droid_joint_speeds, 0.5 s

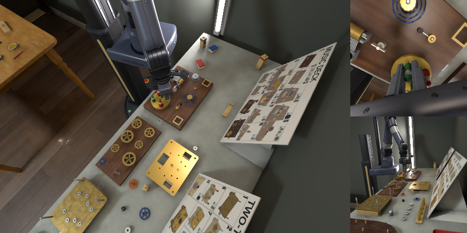R joints 50 30 114 0 36 -86, 273 -250 79, 0 0 -100, 59 -81 0, 14. Torso joints 505. Base. Camera 504 -592 720, -22 37 -90, 93 37 -8

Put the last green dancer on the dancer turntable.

[0.01, 0.06, 0.01, 0.00, -0.07, -0.01, 0.93, 0.000, 0.000, 0.000, 0.000]
